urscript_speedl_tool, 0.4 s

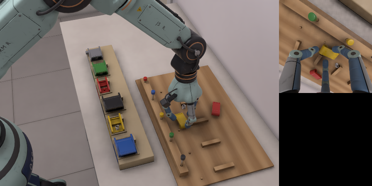R 134 753 609, 5 99 -15, -30 16 94, 43, tips 0 -29 147, 25 14 147, -25 15 146. Base. Camera 794, 0 73 69, 100 0 0

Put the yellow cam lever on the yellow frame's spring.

speedl(in_tool([-0.001, 0.005, 0.029, 0.00, 0.00, 0.00]), a=5)
rq_move(180)
set_thumb([0.000, 0.000, 0.000])
set_index([0.000, 0.000, 0.000])
set_middle([0.000, 0.000, 0.000])
set_base([0.000, 0.000, 0.000])
